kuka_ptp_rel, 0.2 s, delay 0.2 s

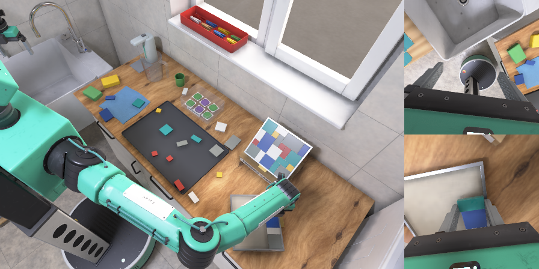R joints 57 93 -80 72 -81 68 -53, 382 -802 36, 0 0 -100, 51 -86 0, 51. L joints 106 98 -80 123 -77 112 -116, 348 506 304, 0 0 -100, 59 -80 0, 110. Torso joints 693. Base. Camera -38 -731 1065, 48 29 -83, 52 -85 0

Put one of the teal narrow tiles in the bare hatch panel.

R: PTP_REL {A1 -0.06, A2 -0.21, A3 -0.04, A4 -0.35, A5 0.06, A6 -0.07, A7 -0.17}
R: GRIP(45.9)
